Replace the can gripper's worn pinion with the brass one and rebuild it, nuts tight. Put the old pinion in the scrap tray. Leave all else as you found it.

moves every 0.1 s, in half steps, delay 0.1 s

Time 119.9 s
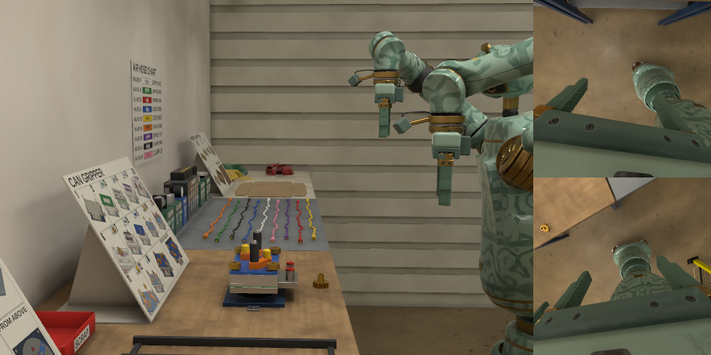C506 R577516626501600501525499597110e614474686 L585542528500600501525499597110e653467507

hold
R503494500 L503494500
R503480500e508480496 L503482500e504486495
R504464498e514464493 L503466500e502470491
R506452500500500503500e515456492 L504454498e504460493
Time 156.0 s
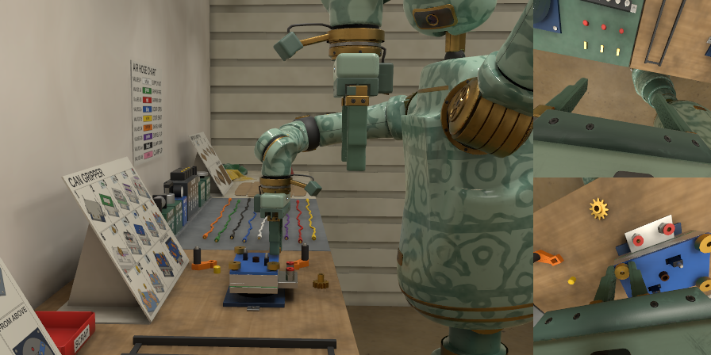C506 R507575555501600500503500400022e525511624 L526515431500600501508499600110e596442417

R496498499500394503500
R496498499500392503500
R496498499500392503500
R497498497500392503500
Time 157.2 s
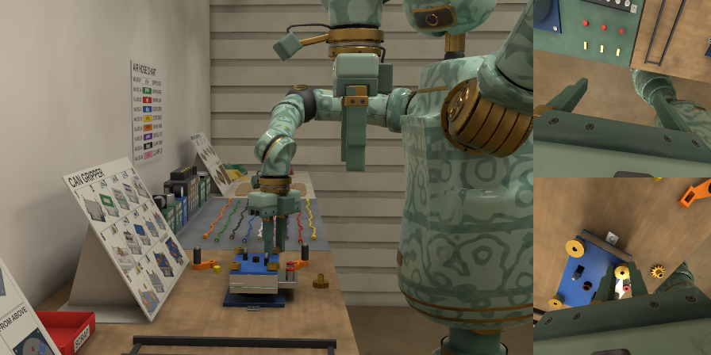C506 R506575556500600500560500580022e523492620 L526515431500600501508499600110e596442417

R501498498502394501500
R501498498502392501500
R500498500500400500514
R500498500500438500510
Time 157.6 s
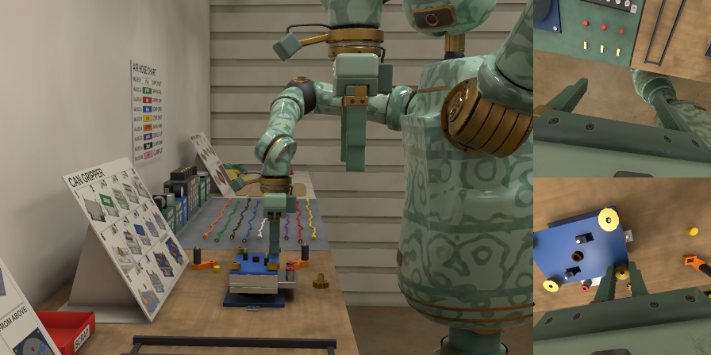C506 R506575555500600500483500599022e523488618 L526515431500600501508499600110e596442417

hold
R502500501502498501500
R502500501500508500500
R500500500500546500500
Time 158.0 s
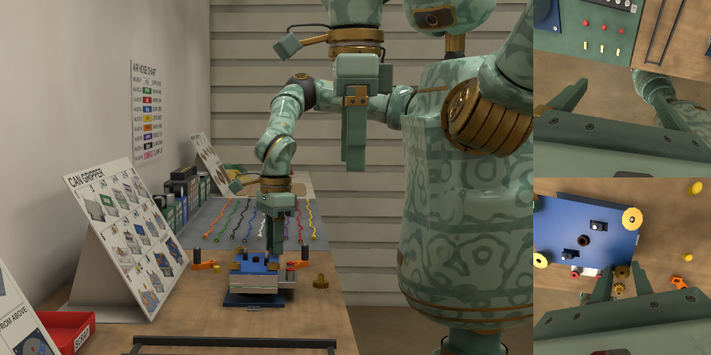C506 R506575555500600500466500594032e523488618 L526515431500600501508499600110e596442417

R500500500500586500500
R502500501500602500500
R502498501499606502500
R500498500497606500500
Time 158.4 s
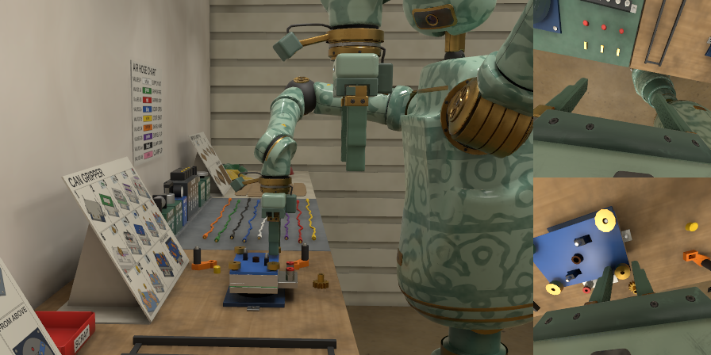C506 R506575555500600500529500596032e523491620 L526515431500600501508499600110e596442417

R500500500498606499500
R502500501498606499500
R500500500500606500500
R501500498500606500500e502532507
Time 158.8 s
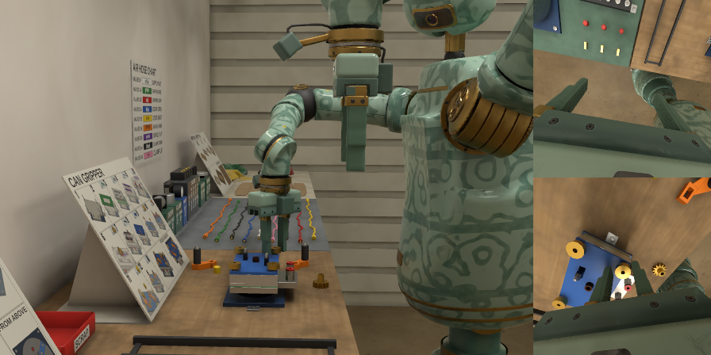C506 R506574556500600500589500545032e523496622 L526515430500600501508499600110e596442417

R501500498500606500500
R502500501500606500500
R500500500499606502500
R501498498499606502500
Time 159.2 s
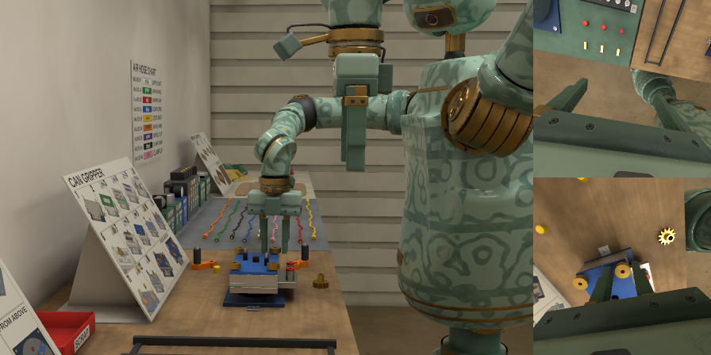C506 R506575555500600500594500466032e524503623 L526515431500600501508499600110e596442417

R501498498498604499500
R501500498498606499500
R500500500500606500500
R502500501500606500500
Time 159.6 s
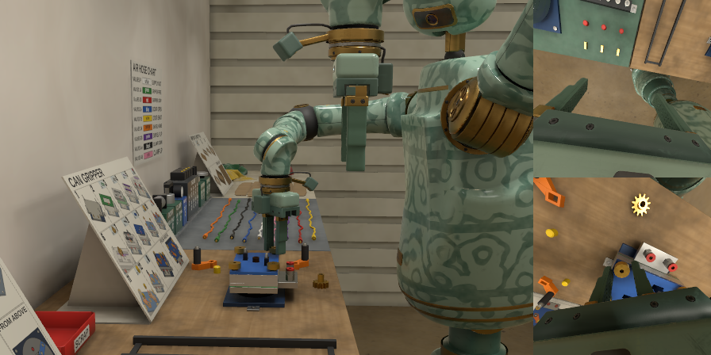C506 R506574555500600500541500409032e525509624 L526515431500600501508499600110e596442417

R503500500500606500500
R501500498500606500500
R500498500500606500500
R500500500500606500500
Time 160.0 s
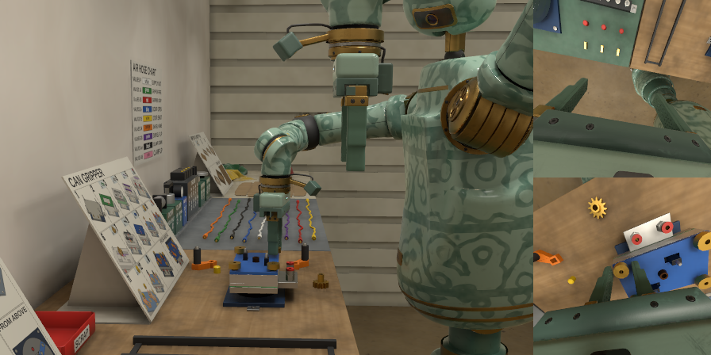C506 R506574555500600500462500408032e526515624 L526515431500600501508499600110e596442417

R502500501500606500500
R502500501498606499500
R500500500498606499500
R500500500500606500500
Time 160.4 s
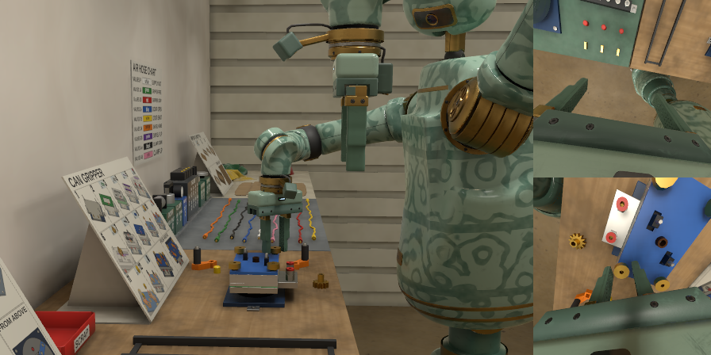C506 R506574555500600499407500464032e528522624 L526515431500600501508499600110e596442417

R501500498500604500500e504518495
R503500500500606500500
R502500501500598500500
R500500500500560500500
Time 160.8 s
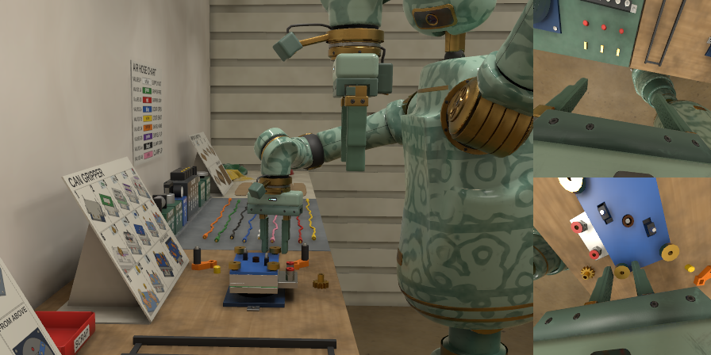C506 R506574555500600500409500542032e529527623 L526515430500600501508499600110e596442417

hold
R500500500500502500500
R502500501500500500468
hold
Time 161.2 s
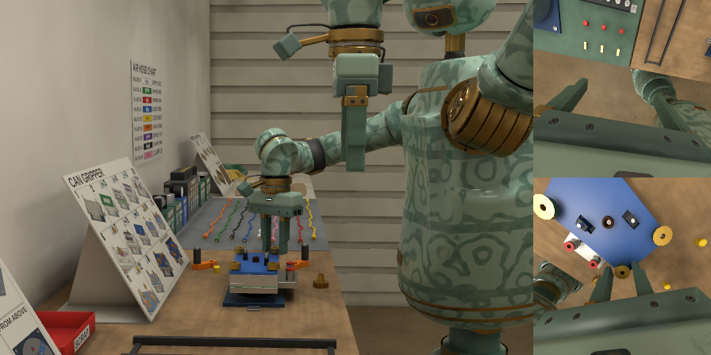C506 R506574555500600500418500558032e530528623 L526515430500600501508499600110e596442417

R500498500
hold
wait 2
R500498500500454500500
R500498500500410500500
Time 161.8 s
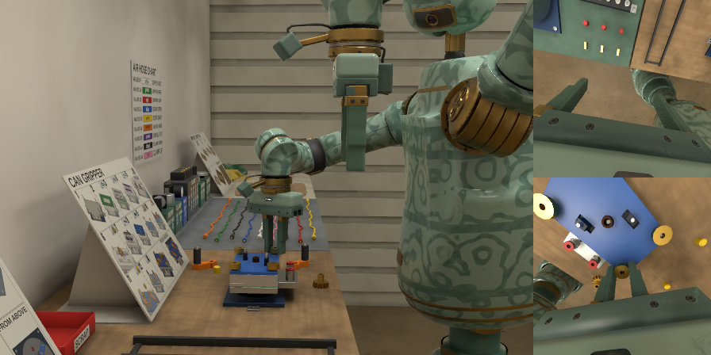C506 R506574555500600500416500554022e529527623 L526515431500600501508499600110e596442417

R498498499500394500500
R500498497502394501500
R498498499502394501500
R498496499502394501500
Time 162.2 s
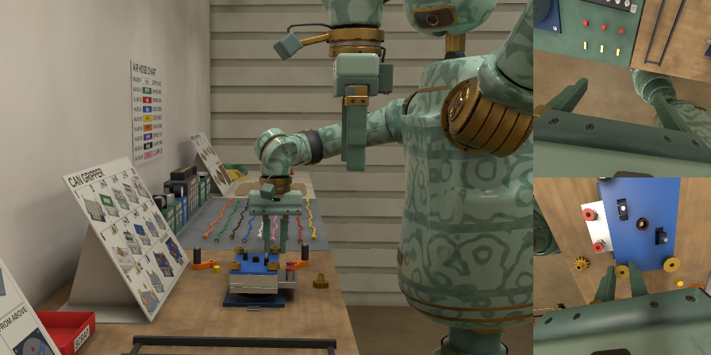C506 R506574555500600500403500478022e527519624 L526515431500600501508499600110e596442417

R498496499502394501500
R498496499500394503500
R498496499500394503500
R498496499500394503500
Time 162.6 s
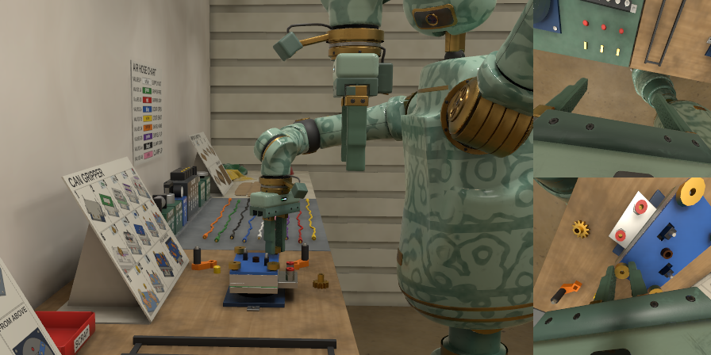C506 R506574555501600500449500414022e526512624 L526515431500600501508499600110e596442417

R498496499500394503500
R498496499500394503500
R498496499499394502500
R498498499499394502500
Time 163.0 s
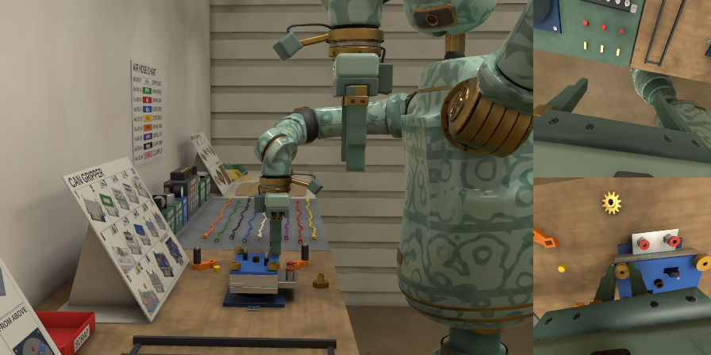C506 R506574555501600500528500404022e524506624 L526515431500600501508499600110e596442417

R498498499500394503500
R498498499500394503500
R498498499500394503500
R498498499502394501500
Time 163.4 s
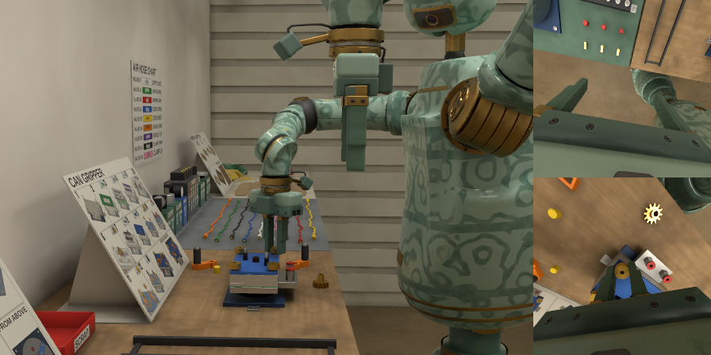C506 R506574555500600500589499453022e524500623 L526515431500600501508499600110e596442417

R498498499502394501500
R498498499500394503500
R498498499500394503500
R498498499500392503500
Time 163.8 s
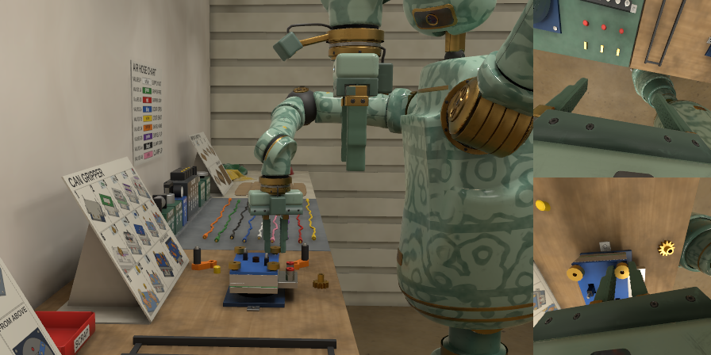C506 R506574555501600500595499532022e523494621 L526515431500600501508499600110e596442417

R498498499500394503500
R498498499500394503500
R498498499500394503500
R498498499500394503500
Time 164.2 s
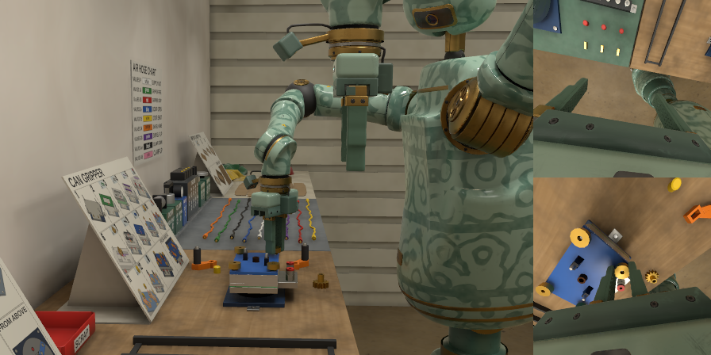C506 R506574555501600500542500591022e523489619 L526515431500600501508499600110e596442417

R498498499500394503500
R500498500500402503514
R500498500500438503510
hold
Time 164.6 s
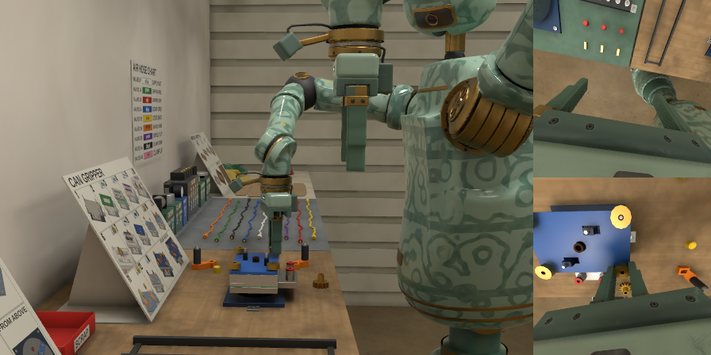C506 R506574555500600500470500595036e523486618 L526515430500600501508499600110e596442417

R500500500
R500500500500508500500
R500500500500546500500
R502500501500586500500
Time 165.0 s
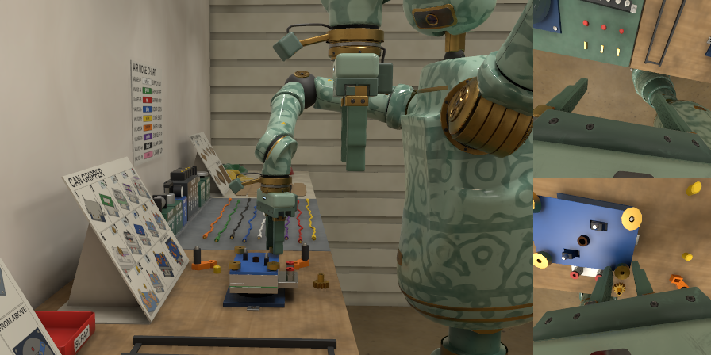C506 R506574555500600500472500596032e523487618 L526515431500600501508499600110e596442417

R502500501498602499500
R502498501498606499500
R500498500498606499500
R500500500500606500500
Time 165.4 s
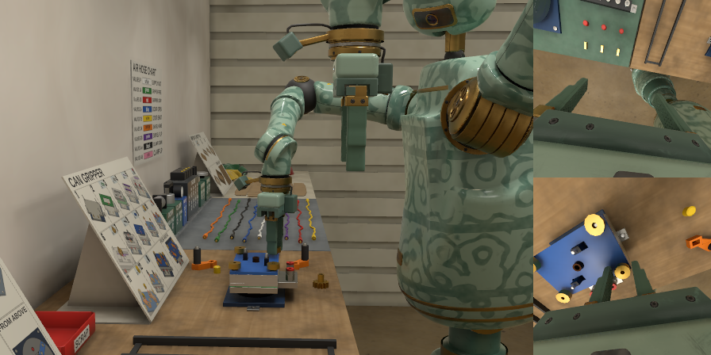C506 R506574555500600500547500588032e523491620 L526515431500600501508499600110e596442417

R502500501500606500500
R500498500499606502500
R500500500497606500500
R503500500498606499500
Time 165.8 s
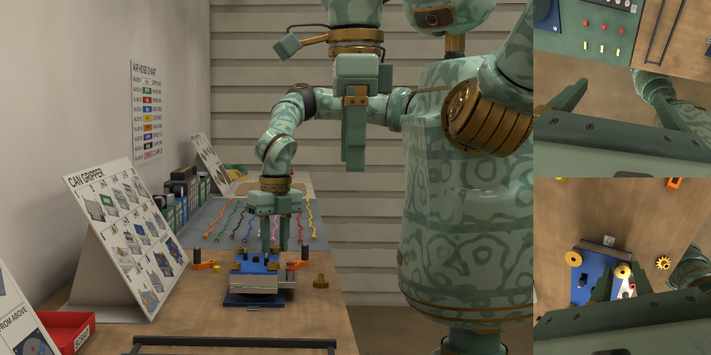C506 R506574555500600500596500526032e523495622 L526515431500600501508499600110e596442417

R501498498500606500500
R500500500500606500500
R500500500498606499500
R501500498498606499500
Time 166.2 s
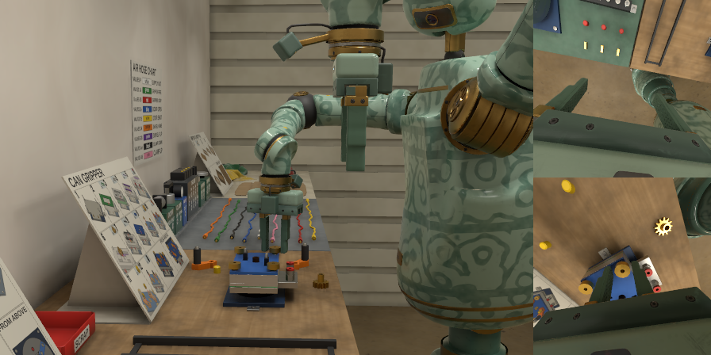C506 R506574555500600500585500448032e524501623 L526515430500600501508499600110e596442417

R503500500500606500500
R503498500500606500500
R501498498500604500500
R500500500500606500500
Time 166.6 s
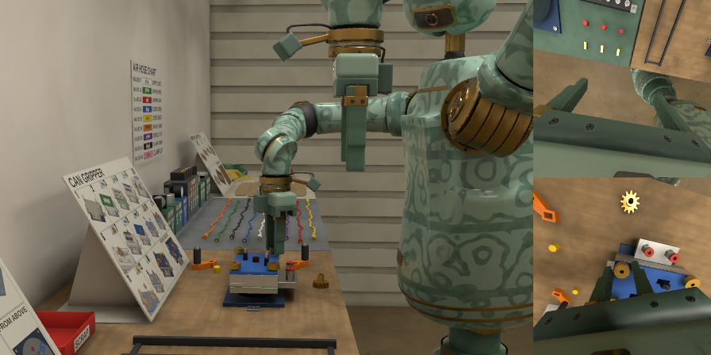C506 R506574555500600500521500402032e525507624 L526515430500600501508499600110e596442417

R500500500500606500500
R500500500500606500500e506538502
R500500500500606500500
R502500501498606499500
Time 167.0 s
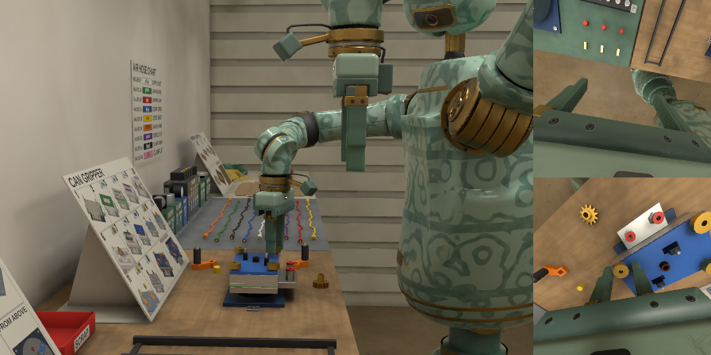C506 R506574555500600500444500417032e526514624 L526516431500600501508499600110e596442417

R502500501498604499500
R503500500500604500500
R501500498500606500500
R500500500500606500500
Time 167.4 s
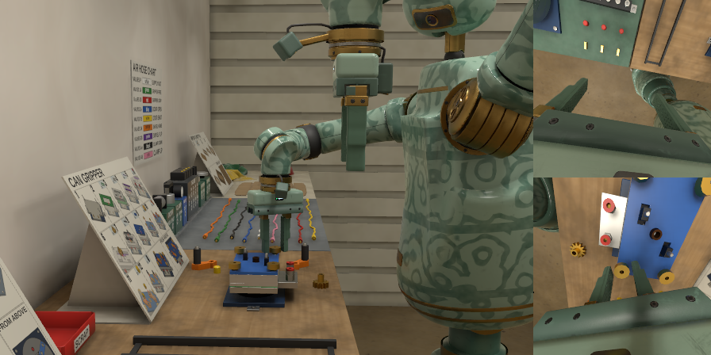C506 R506574555500600500401500483032e528521624 L526515431500600501508499600110e596442417

R500502500501606498500
R502502501498598499500
R502500501500560500500
R500500500500520500500
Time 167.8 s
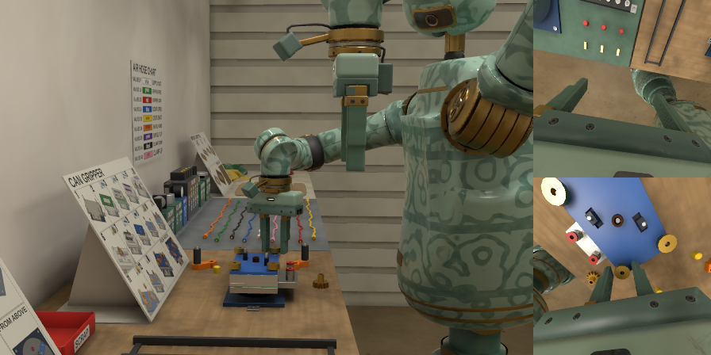C506 R506574555500600500416500555032e529527623 L526515430500600501508499600110e596442417

hold
R500500500500500500468
R502498501
hold
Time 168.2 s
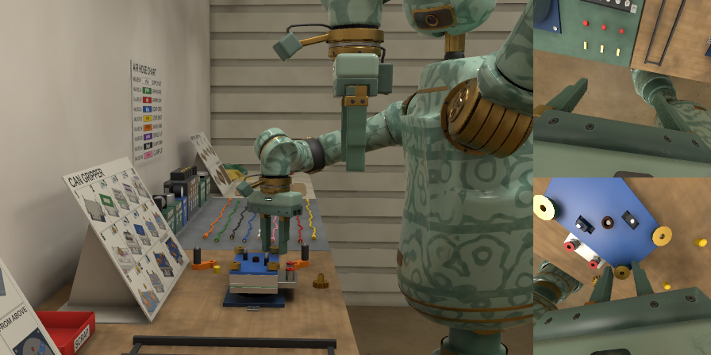C506 R506574555500600500419500558023e529527623 L526515430500600501508499600110e596442417

hold
hold
hold
R500498500500454500500
R500498500500408500500
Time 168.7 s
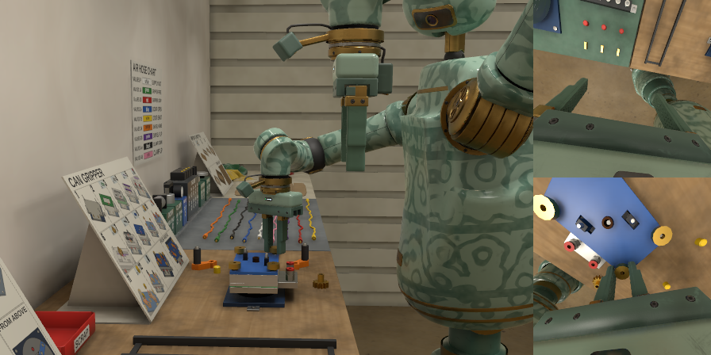C506 R506574555500600500411500546022e529526623 L526515431500600501508499600110e596442417

R500496500502394501500
R500496500502394501500
R500496500502394501500
R500496500500394503500
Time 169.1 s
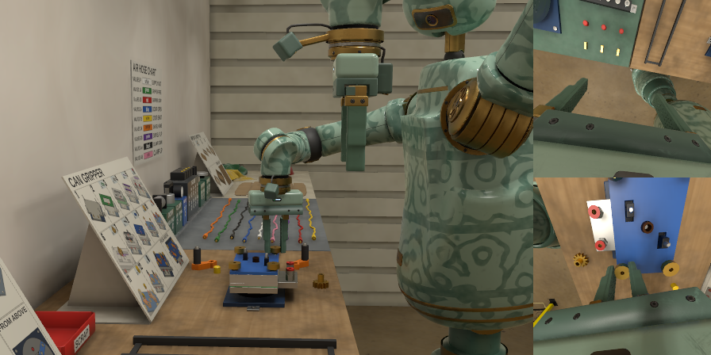C506 R506574555501600500405501468022e527519624 L526515431500600501508499600110e596442417

R499496502500394503500
R497496500500394503500
R497496500500394503500
R497496500500394503500
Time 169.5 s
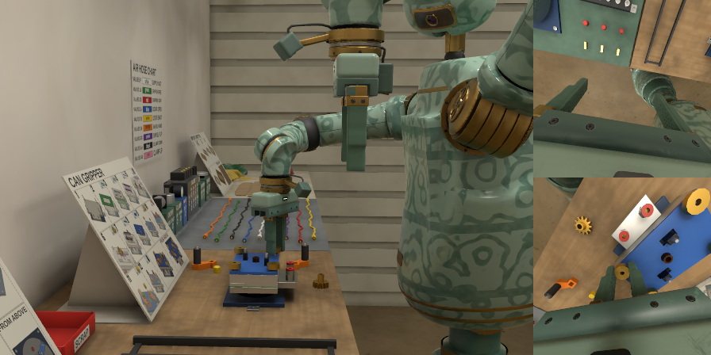C506 R507574555501600500458500409022e525512624 L526515431500600501508499600110e596442417

R497496500500394503500
R497496500500394503500
R497496500500394503500
R496496499500394503500
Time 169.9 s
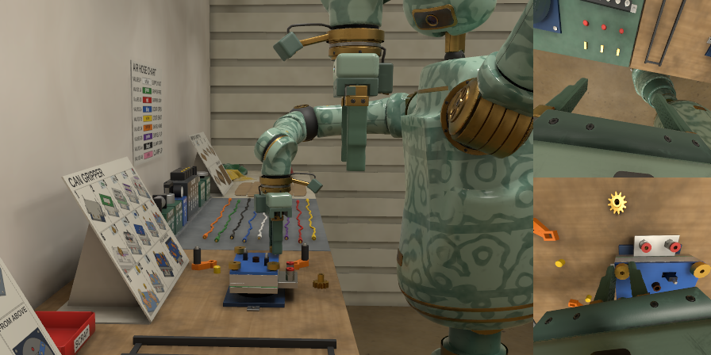C506 R507574555501600500537500407022e524505624 L526515431500600501508499600110e596442417

R497496497500394503500
R497496497499394502500
R497496497499394502500
R498496499500394503500
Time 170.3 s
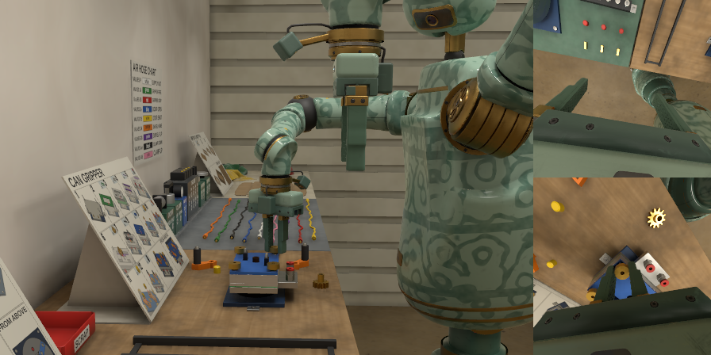C506 R506574556501600500593499463022e524499623 L526515431500600501508499600110e596442417

R498496499500394503500
R498498499499394502500
R498498499499392502500
R498498499500392503500
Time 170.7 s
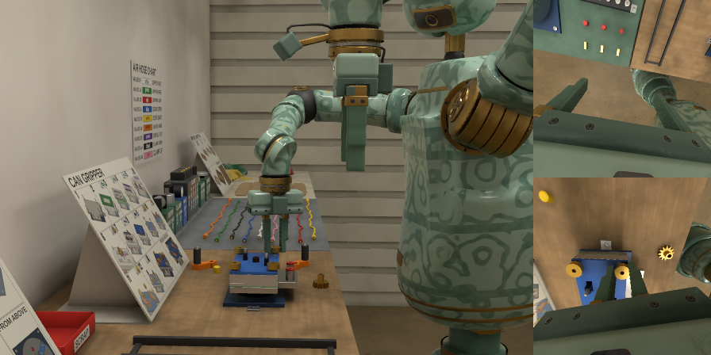C506 R506574556501600500591500542022e523494621 L526515431500600501508499600110e596442417

R498498499500394503500
R500498500500394503500
R500498500500394503500
R500498500502394501500
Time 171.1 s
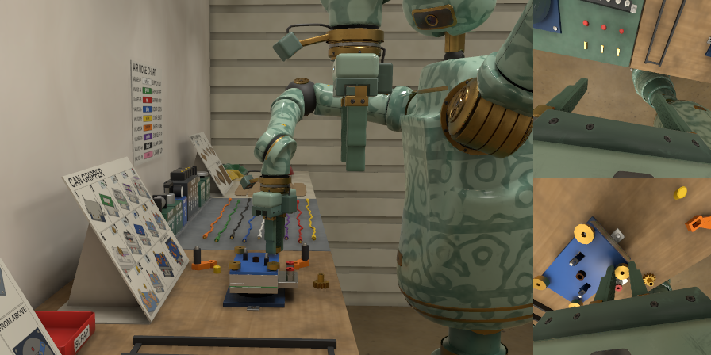C506 R506574555500600500532500595022e523489619 L526515430500600501508499600110e596442417

R500498500502394501500
R500498500502402501515
R500498500502440501510
R502498501500480503500
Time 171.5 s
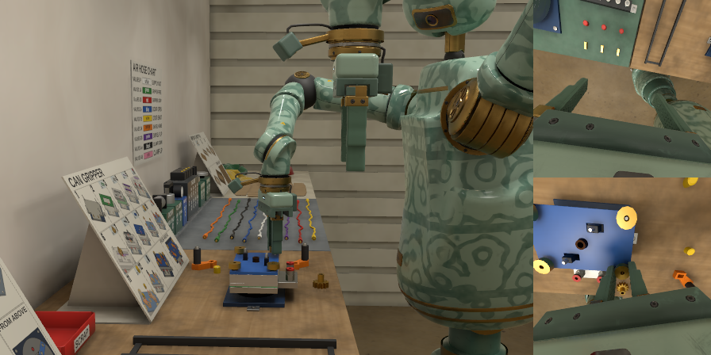C506 R506574555501600500467501594022e523486618 L526515430500600501508499600110e596442417

hold
hold
R502498501500500500500
R500498500
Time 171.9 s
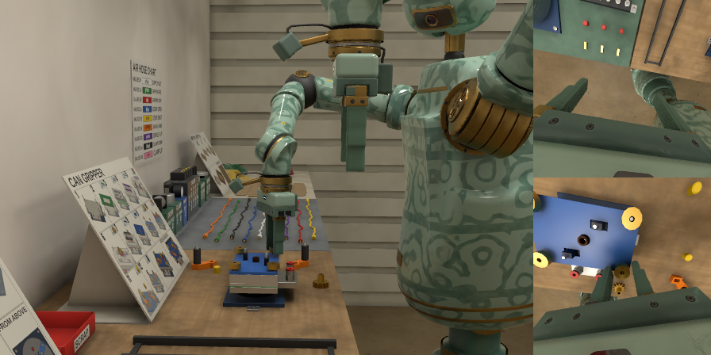C506 R506574555500600499466501594032e523486618 L526515431500600501508499600110e596442417

hold
R500500500500508500500
R502500501500546500500
R502498501500584500500
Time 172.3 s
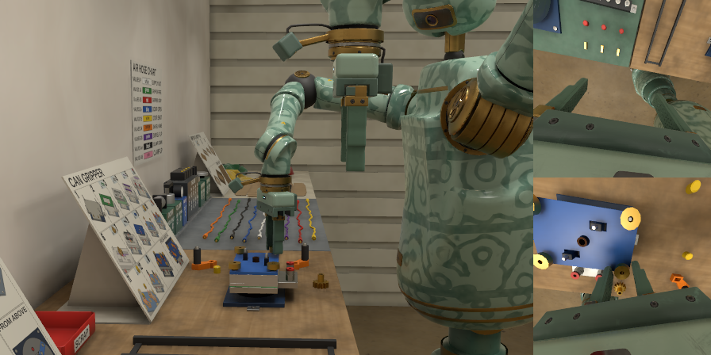C506 R506574555500600499480500598032e523486618 L526515430500600501508499600110e596442417

R502498501500602500500
R500500500500606500500
R500500500498606499500
R500500500498606499500
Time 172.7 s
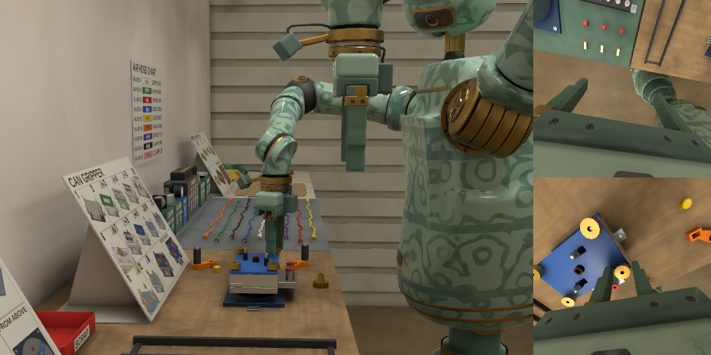C506 R506574555500600500556500583032e523490620 L526515430500600501508499600110e596442417

R503500500498606499500
R500498500499606502500
R502500501500606500500
R503500500500606500500
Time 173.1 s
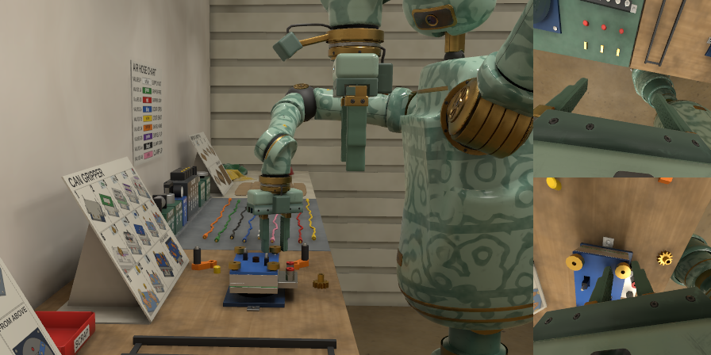C506 R506574555500600500599500517032e523495622 L526515431500600501508499600110e596442417

R501498498500606500500
R500498500498606499500
R500500500497606500500
R501500498500606500500
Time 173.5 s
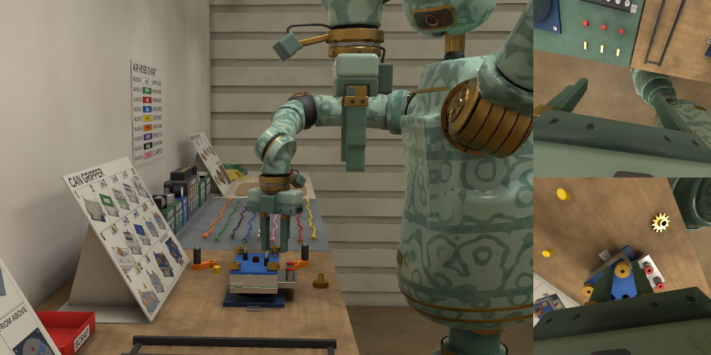C506 R506574555500600499580500440032e524500623 L526515430500600501508499600110e596442417

R501498498500606500500
R501500498500606500500
R503500500500606500500
R500500500500606500500
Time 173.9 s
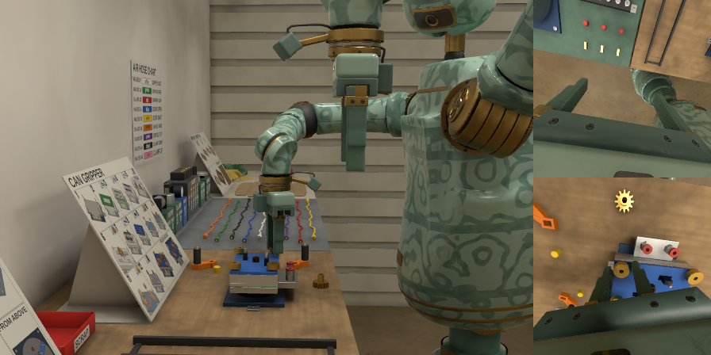C506 R506574555500600500511500401032e524506624 L526515430500600501508499600110e596442417

R500500500500606500500
R500500500498606499500
R500500500498606499500
R502500501500606500500
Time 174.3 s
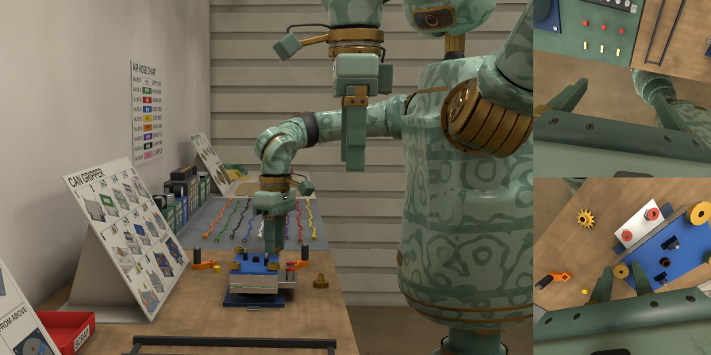C506 R506574555500600499436500423032e526513624 L526515431500600501508499600110e596442417

R503500500500606500500
R501500498500604500500
R500500500500604500500e509538495
R502500501500606500500
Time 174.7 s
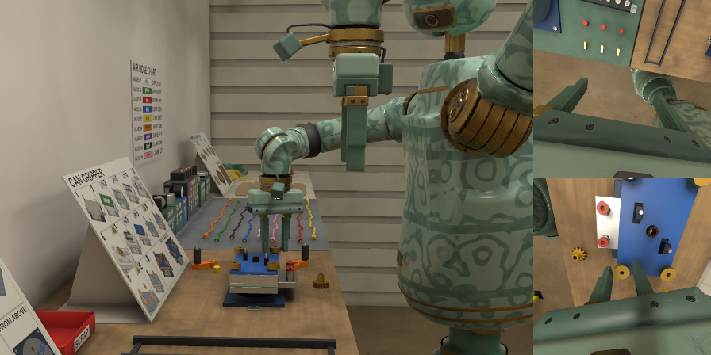C506 R506574555500600500400500493032e527520624 L526515431500600501508499600110e596442417

R502500501498606499500
R500500500498598499500
R500500500500560500500
R500500500500520500500
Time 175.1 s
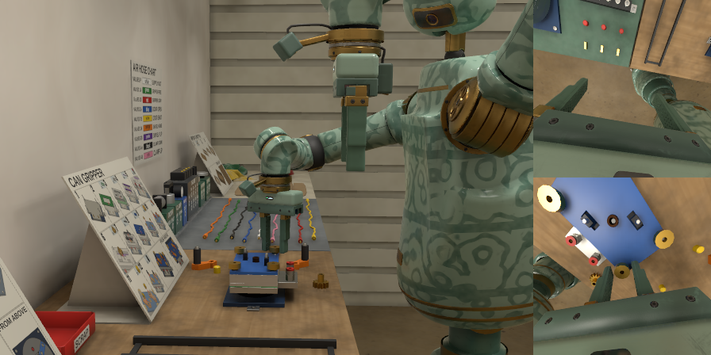C506 R506574555500600499417500556032e529526623 L526515431500600501508499600110e596442417

hold
R500500500500500500468
hold
hold
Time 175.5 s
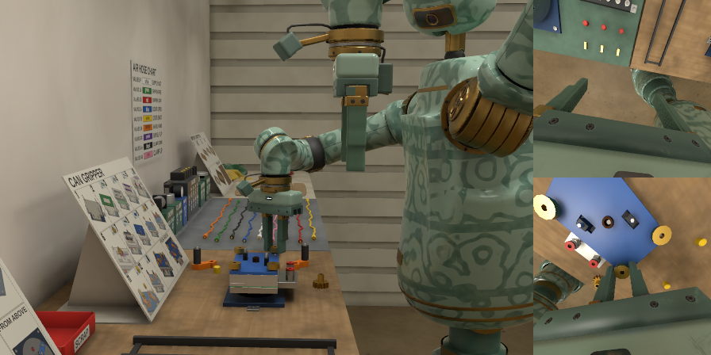C506 R506574555500600499418501558023e529527623 L526515431500600501508499600110e596442417

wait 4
R500500500502454501500
R500500500502408501500
R500498500502396501500
R500498500502394501500
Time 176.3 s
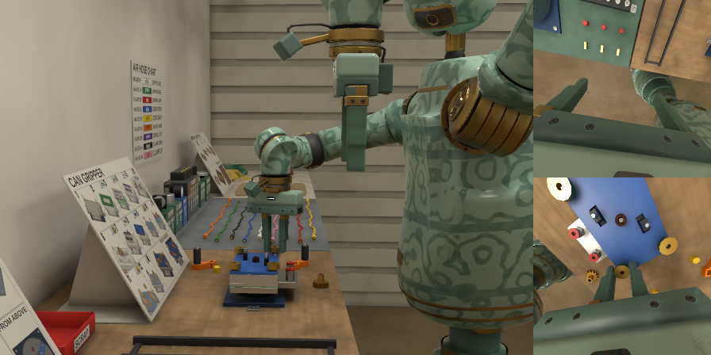C506 R506574555500600499402500517023e528522624 L526515431500600501508499600110e596442417

R500498500502394501500
R500498500500394503500
R500498500500394503500
R499498502500394503500
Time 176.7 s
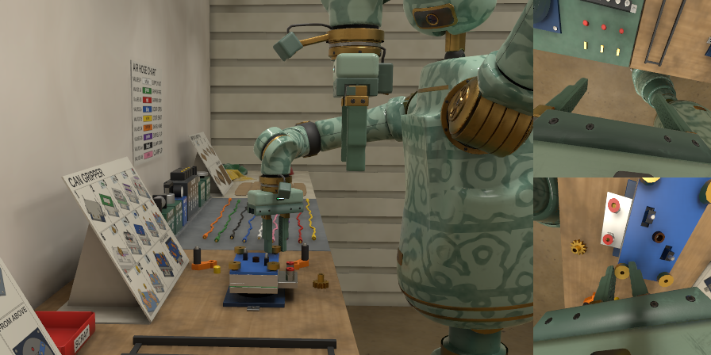C506 R506574555500600500419500441023e526514624 L526515431500600501508499600110e596442417

R497498500502394501500
R497498500502394501500
R497498500500394503500
R497498500500394503500
